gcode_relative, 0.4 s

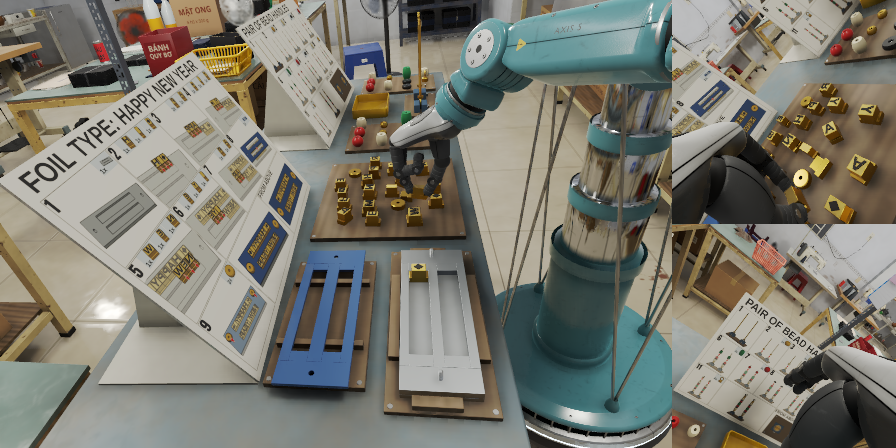R 464 -89 320, 0 0 -100, 100 0 0, 96, tips 15 -12 123, 21 106 124, 4 106 125. L 306 271 49, 0 0 -100, -99 10 0, 5, tips 15 -33 124, 15 -62 125, 6 -45 65. Base. Camera 170 821 379, 38 -73 -56, -92 -38 -13

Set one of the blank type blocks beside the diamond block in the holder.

T2 G91 G1 X-1.1 Y7.5 Z-0.2 A0.0 B0.0 C0.8 S0.0
